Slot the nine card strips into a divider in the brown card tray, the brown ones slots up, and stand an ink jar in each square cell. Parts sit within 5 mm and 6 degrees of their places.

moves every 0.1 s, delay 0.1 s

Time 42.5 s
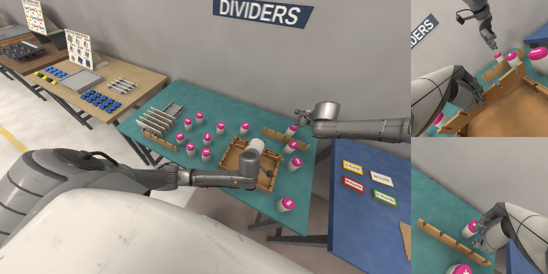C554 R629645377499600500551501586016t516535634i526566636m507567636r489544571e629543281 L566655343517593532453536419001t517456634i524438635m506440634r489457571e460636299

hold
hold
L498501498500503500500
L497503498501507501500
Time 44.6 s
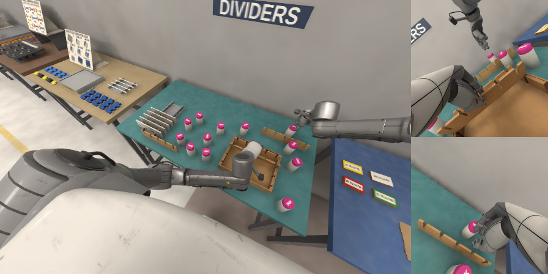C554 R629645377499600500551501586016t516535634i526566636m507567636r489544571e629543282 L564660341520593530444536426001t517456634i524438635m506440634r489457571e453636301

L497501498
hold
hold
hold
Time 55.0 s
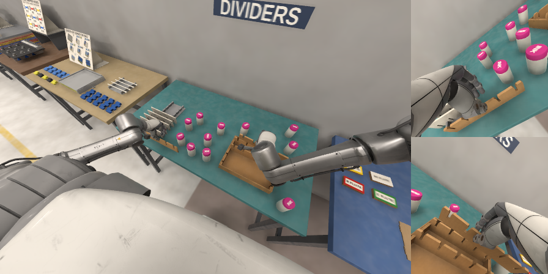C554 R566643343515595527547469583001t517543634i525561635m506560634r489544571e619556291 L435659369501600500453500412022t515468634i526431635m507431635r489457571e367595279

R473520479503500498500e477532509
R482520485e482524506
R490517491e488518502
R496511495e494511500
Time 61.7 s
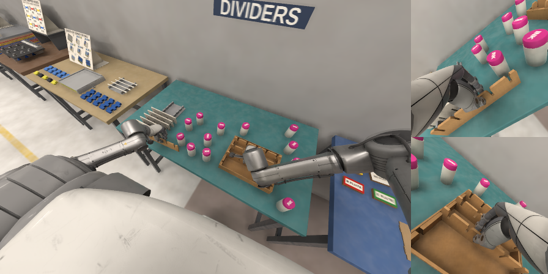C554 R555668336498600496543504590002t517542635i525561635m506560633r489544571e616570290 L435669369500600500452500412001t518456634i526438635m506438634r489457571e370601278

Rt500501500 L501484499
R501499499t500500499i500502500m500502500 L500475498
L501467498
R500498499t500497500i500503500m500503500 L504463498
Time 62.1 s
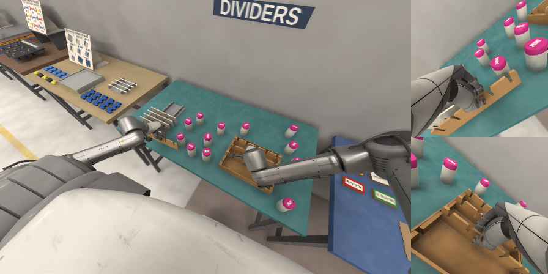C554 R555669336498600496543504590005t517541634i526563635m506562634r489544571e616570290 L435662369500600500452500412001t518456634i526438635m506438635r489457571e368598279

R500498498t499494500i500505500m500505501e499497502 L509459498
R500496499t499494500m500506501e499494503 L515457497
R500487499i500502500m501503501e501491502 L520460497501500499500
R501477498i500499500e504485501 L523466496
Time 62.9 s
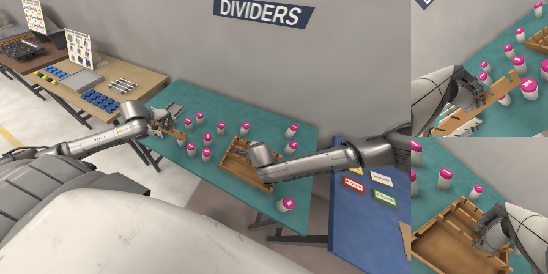C554 R557656335498600497543504590016t516535634i526567635m507567635r489544571e620561290 L453638367502600504452504412001t518455634i526438635m506438635r489457571e368593288

R545485478e535479468 L555500486504501498500
R549488475e535480463 L555500484504500497500
R549490474500500500500e534482459 L554500482504500497500
R549490475e532483455 L553500482504501497500
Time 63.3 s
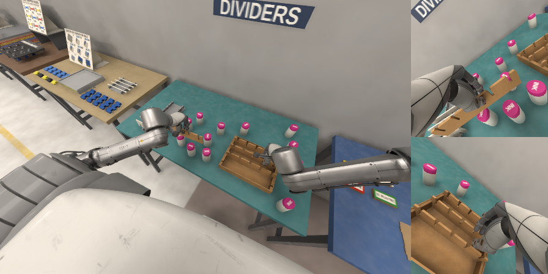C554 R576650326498600498542502591016t516535634i526567635m507567635r489544571e633552277 L475638362505599509452510413001t518455634i526438635m506438635r489457571e381609294

R549490475500500499500e529483453 L552501481504501498500
R550490475e526481451 L552502479504501498500
R549491475501499500500e523482448 L551502477504500497500
R549490476 L550501476504500497500
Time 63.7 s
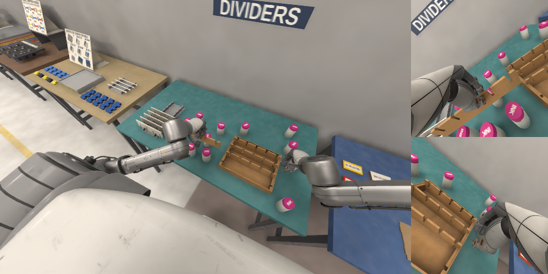C554 R596646317499600499542502591016t516535634i526567635m507567635r489544571e646545258 L497639355508599515452517414001t518455634i526438635m506438635r489457571e400623297

R549490475e516488442 L549502474504500497500
R549490475e512489442 L549502473504501498500
R547491476501500499500e508486448 L548502472504501498500
R542491480 L547502471504501497500
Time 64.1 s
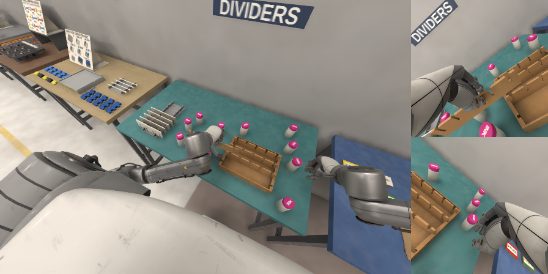C553 R616642307499600499541501591016t516535634i526567635m507567635r489544571e653539234 L517640345511597521452524415001t518455634i526438635m506438635r489457571e419633296

R532493484 L545503470504500497500e543513489
R522495488500499500500 L544503469504500497500e542511489
R511496494 L542503469504501497500e540508487
L540503469503501498500e537507486
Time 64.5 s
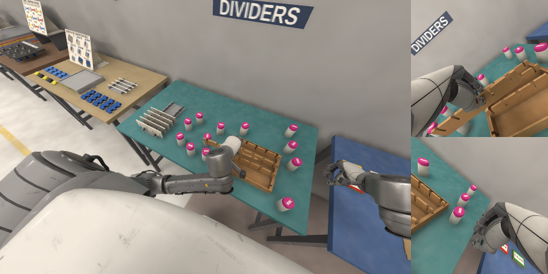C553 R629640301500600500540500592016t516535634i526567635m507567635r489544571e654534219 L537641333515595527453530417001t518455634i526438636m506438635r489457571e437639292

L533507473503501498500e529505487
L526512477502500498500e520503488
L523521478502500498500e515503487
L523526478e513503486
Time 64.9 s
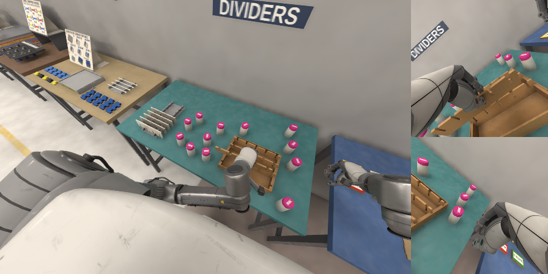C553 R629640301500600500540500592016t516535634i526567635m507567635r489544571e653534218 L551645322517594530454535418001t518455634i526438636m506438635r489457571e449642286

L518523482e511502489
L511515488
L505508494
L501504498
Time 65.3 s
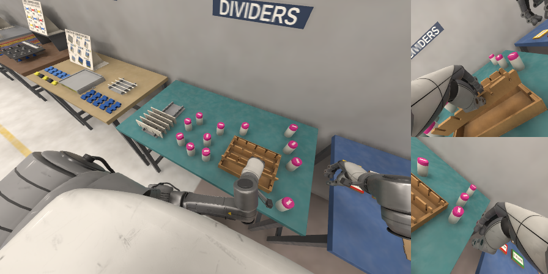C553 R629640301500600500540500592016t516535634i526567635m507567635r489544571e653534218 L558654316517593531454536419001t518455634i526438636m506438635r489457571e454643281

L499501499
hold
hold
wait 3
R497499500 L497499501
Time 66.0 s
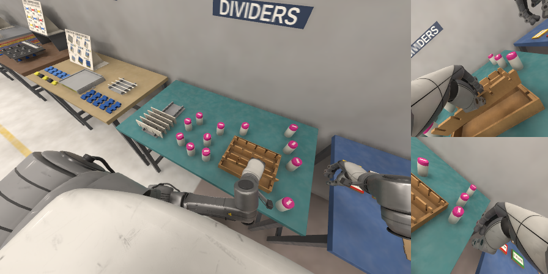C553 R629640301500600500540500592016t516535634i526567635m507567635r489544571e653534218 L559654316518593531454536419001t518455634i526438636m506438635r489457571e454643281

hold
hold
hold
L497502497503501499500
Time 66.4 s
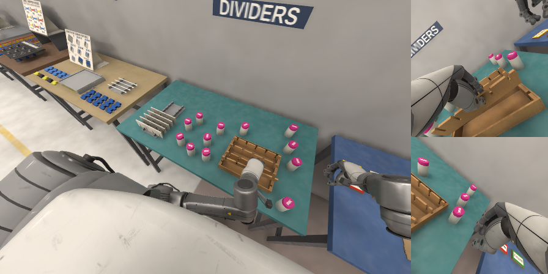C553 R629640302500600500540500592016t516535634i526567635m507567635r489544571e654534219 L558654316518593531454536419001t518455634i526438636m506438635r489457571e454643281

L495505494506502499500
L494508494507503499500
L495508495506503499500
L497506497
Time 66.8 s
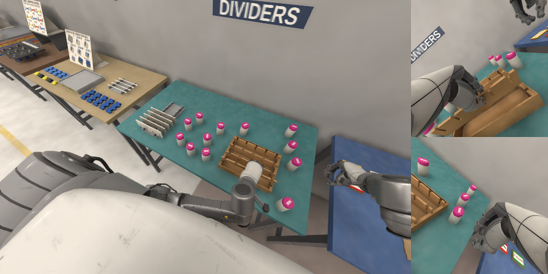C553 R629640302500600500540500592016t516535634i526567635m507567635r489544571e653534219 L557656315519591537452541422001t518455634i526438636m506438635r489457571e450643281

L499504498501501499500
L499503498
L498502499
hold
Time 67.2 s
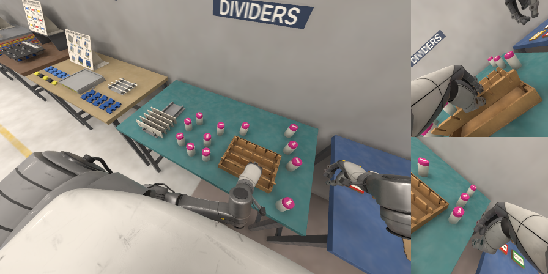C553 R629640302500600500540500592016t516535634i526567635m507567635r489544571e654534219 L557659314521590539451544425001t518455634i526438636m506438635r489457571e448643281

hold
hold
L499500498501500500500
L499501497502500499500
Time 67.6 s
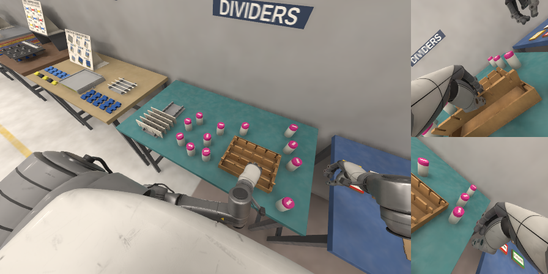C553 R629640302500600500540500592016t516535634i526567635m507567635r489544571e654534219 L557659314521590539451544425001t518455634i526438636m506438635r489457571e448643281

L499501497
L498502498
L498502498
L497502498
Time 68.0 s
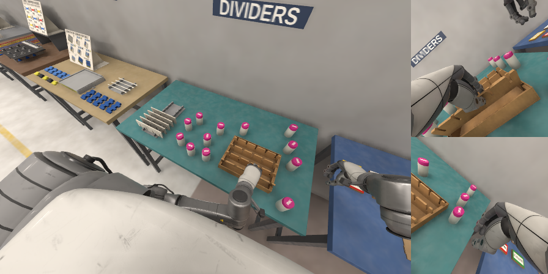C553 R629640302500600500540500592016t516535634i526567635m507567635r489544571e654534219 L557660313521589541452546425001t518455634i526437636m506438635r489457571e447643280

L497502498
L497502497
L498502497
L498502498
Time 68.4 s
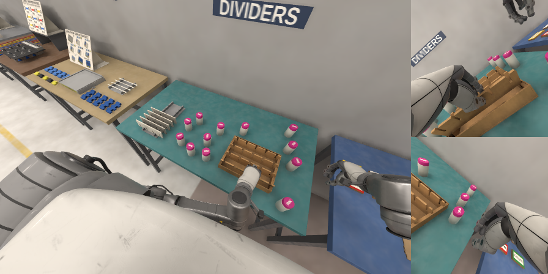C553 R629640302500600500540500592016t516535634i526567635m507567635r489544571e654534219 L556661312522589541452546425001t518455634i526438636m506438635r489457571e447643279

hold
hold
hold
L501499503494499504500e509499504
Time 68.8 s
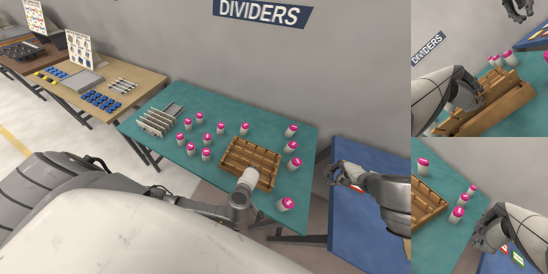C553 R629640302500600500540500592016t516535634i526567635m507567635r489544571e654534219 L556661312522589541452546425001t518455634i526437636m506438635r489457571e446643279

L504500507488499507500
L505500509485500509500
L505502508485500509500
L505505509485500509500
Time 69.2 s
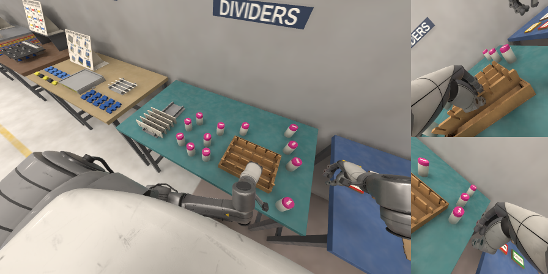C553 R629640302500600500540500592016t516535634i526567635m507567635r489544571e654534219 L557662314514595528449531420001t518455634i526437636m506438635r489457571e452643281

L504507508485500508500
L502509504490500505500
L499510501e503499505
L498508500
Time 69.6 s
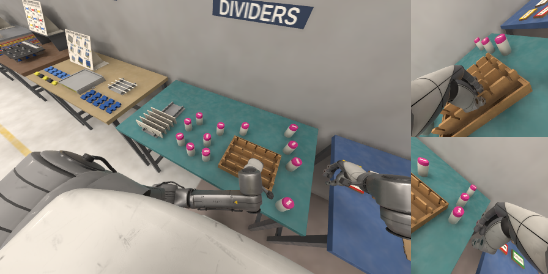C553 R629640302500600500540500592016t516535634i526567635m507567635r489544571e653534218 L559666316503600509447509416001t518455634i526437636m506438635r489457571e459642282

L498505500
L499503499
hold
hold
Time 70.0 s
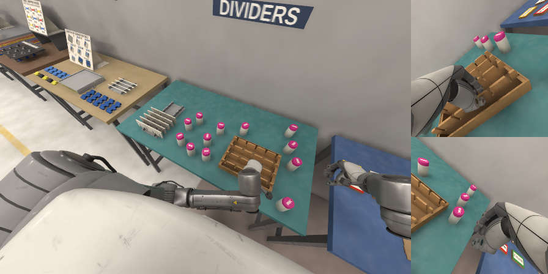C553 R629640302500600500540500592016t516535634i526567635m507567635r489544571e654534219 L559668316503600509447509416001t518455634i526437636m506438635r489457571e458642283

R498499500
Lt500499499i499505498m500504498
Lt500499500i500502500m500501500
L499501500t500499500i500499500m500499500
Lt500499499
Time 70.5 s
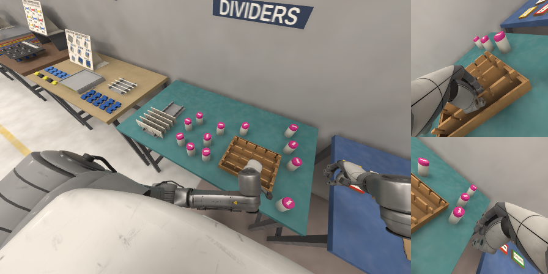C553 R629640302500600500540500592016t516535634i526567635m507567635r489544571e654534219 L559668316503600509447509416003t517457634i526438636m506438635r489457571e458642282

L498500500i500498500m500498500
L498498499t500501500
Lt500503500i500497500m500497500
L499497499t499508500i500496499m500495500
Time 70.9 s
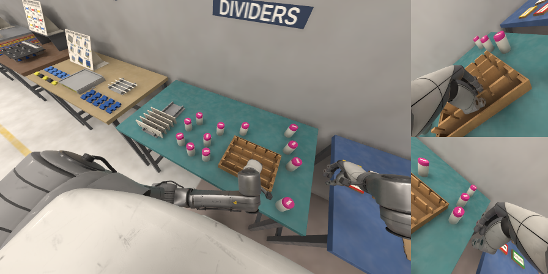C553 R629640302500600500540500592016t516535634i526567635m507567635r489544571e653534219 L559668316503600509447509416006t517458634i526435636m506436635r489457571e458642282

L499496500i500497500
L499486500t499505501i500499500m500498501
L498476500m501501501
L495470502t500501501i500501500
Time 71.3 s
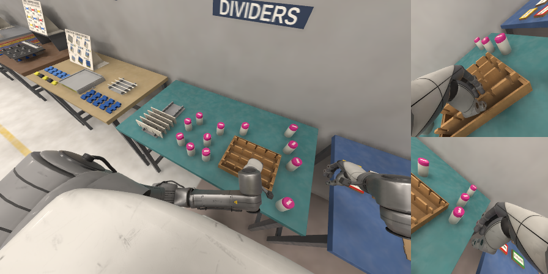C553 R629640302500600500540500592016t516535634i526567635m507567635r489544571e654534219 L559665316503600509447509416017t516465634i526432635m506431635r489457571e459642283

L490471507
L478477517e490497514
L466485528e476496521
L458491535499500500500e465494527
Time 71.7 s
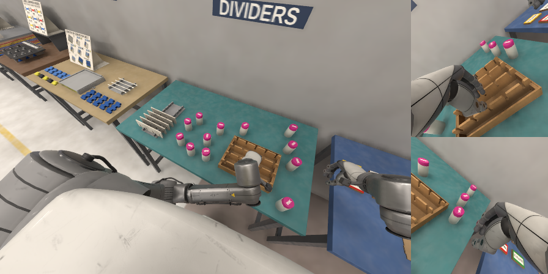C553 R629640302499600500540500592016t516535634i526567635m507567635r489544571e653534219 L552655322503600509447509416017t516466635i526433635m507433636r489457571e458642285

L455494537e461493525
L454496537499499501500e461492520
L455497537e461491516
L455496537
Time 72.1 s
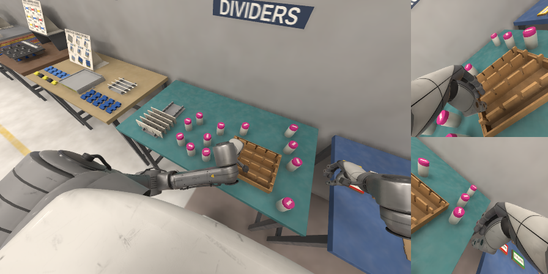C553 R629640301500600500540500592016t516535634i526567635m507567635r489544571e654534218 L534652336503600507447507415017t516466635i526433635m507433636r489457571e442639294

L455497537
L454497537499499500500
L454498537
L455499538e462482512
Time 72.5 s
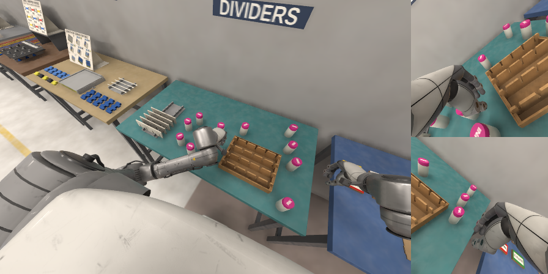C553 R629640302500600500540500592016t516535634i526567635m507567635r489544571e654534218 L518652350503600506448507415017t516466635i526433635m507433636r489457571e425634299

L455500537500499501500
L454500537
L454501537
L455501537499500500500
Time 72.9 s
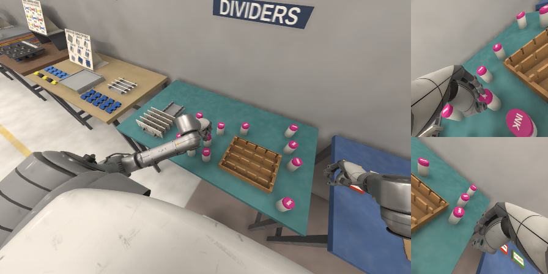C553 R629640301500600500540500592016t516535634i526567635m507567635r489544571e654534218 L497652368502600505448505414016t516466635i526433635m507433636r489457571e410626302

L455501537
L455501537500499500500
L454501537500499500500
L454500537
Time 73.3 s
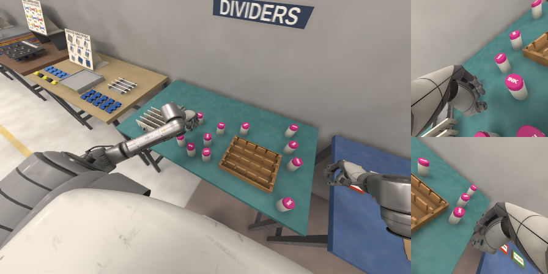C553 R629640301500600500540500592016t516535634i526567635m507567635r489544571e654534218 L479652383502600504449504414016t516466635i526433635m507433636r489457571e398617305

L455500537500499500500
L455500537500499501500
L455501537500499501500
L455502536
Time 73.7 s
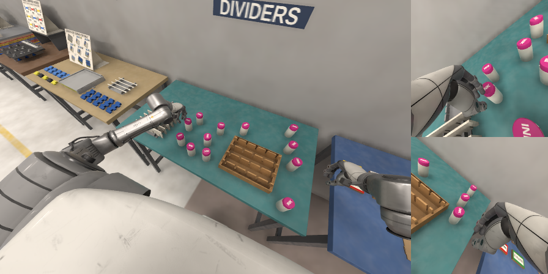C553 R629640301500600500540500592016t516535634i526567635m507567635r489544571e654534218 L460653399501600503449503414016t516466635i526433635m507433636r489457571e390608308

L456503536499499500500
L456504536
L456505536
L457505535
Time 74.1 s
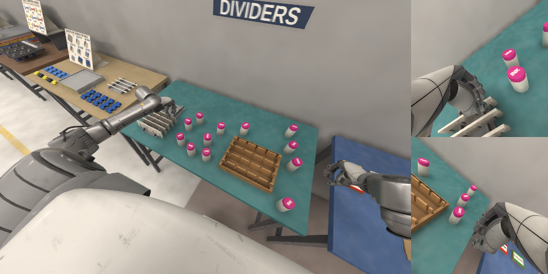C553 R629640301500600500540500592016t516535634i526567635m507567635r489544571e654534218 L442655414501600501450501413016t516466635i526433635m507433636r489457571e387600314

L461504532500499501500
L470502524
L480501516
L490500507
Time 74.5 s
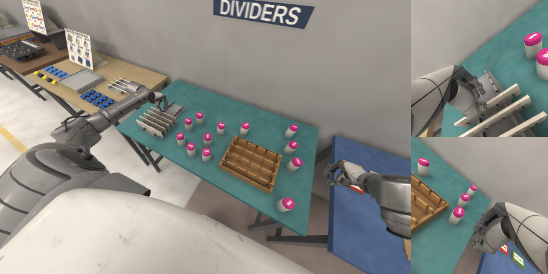C554 R629640301500600500540500592016t516535634i526567635m507567635r489544571e654534218 L427657426501600500451501413016t516466635i526433635m507433636r489457571e389594320

L496499502
hold
L500499499
hold
hold
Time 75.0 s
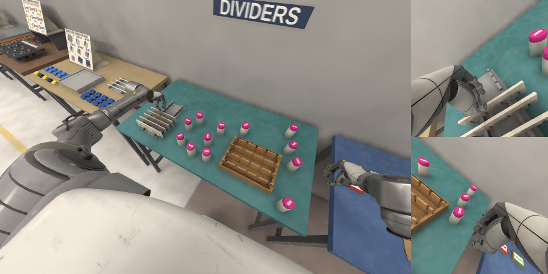C554 R629640301500600500540500592016t516535634i526567635m507567635r489544571e654534218 L425657428500600501451501413016t516466635i526433635m507433636r489457571e390594322

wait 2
L501498498
hold
L501499498
hold
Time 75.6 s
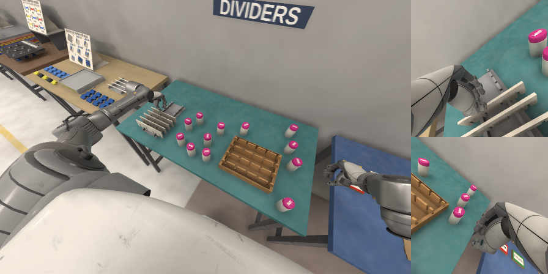C554 R629640301500600500540500592016t516535634i526567635m507567635r489544571e654534218 L425657428500600501451501413016t516466635i526433635m507433636r489457571e390594322

hold
hold
L499506498
L499514497499500500500
L499519497
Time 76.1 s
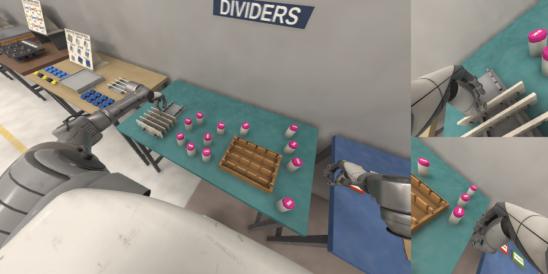C554 R629640301500600500540500592016t516535634i526567635m507567635r489544571e654534218 L425658428500600501451501413016t516466635i526433635m507433636r489457571e390594322

L500518499
L500514499
L500508499
hold
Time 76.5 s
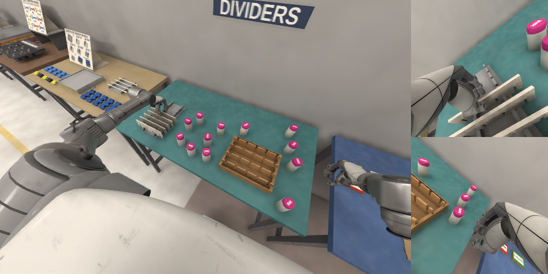C554 R629640301500600500540500592016t516535634i526567635m507567635r489544571e654534218 L425666427500600500451500413016t516466635i526433635m507433636r489457571e393597322

R500499498 L500500499
hold
hold
L500499499t500497500i500502500m500503500
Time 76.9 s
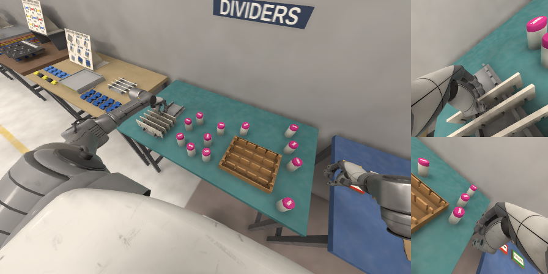C554 R629640301500600500540500592016t516535634i526567635m507567635r489544571e654534218 L425667427500600500451500413016t516466635i526433635m507433636r489457571e394598322

L500500499t501494500i500505500m500506500
Lt501494500i500505500
L500500498t501494500i500506500m500506500
L500500498t501495500i500506500m500506500
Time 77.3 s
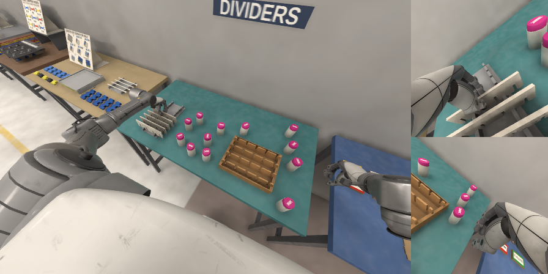C554 R629640301500600500540500592016t516535634i526567635m507567635r489544571e654534218 L425667427500600500451500413006t517460635i526438636m507438636r489457571e394598322

Lt500500499i500506500m500506500
L500499499t501496498i499502499m499502498
L500496499t501489496i499503498m499503497r500500498
L500485499t502482495i499503498m499504497r500500497
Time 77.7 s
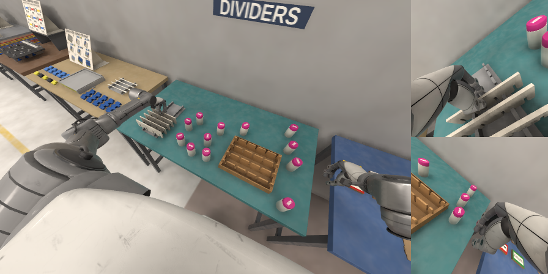C553 R629640301500600500540500592016t516535634i526567635m507567635r489544571e654534218 L425667427500600500451500413003t517461635i526442636m507442636r489457571e394598322

L500474498t502482494i499506497m500507497r500500497
L502466497t501485495r500500497
L506463494t501486495i498508497r500500497
L515459489500501500500t501486495m499508496r500500497
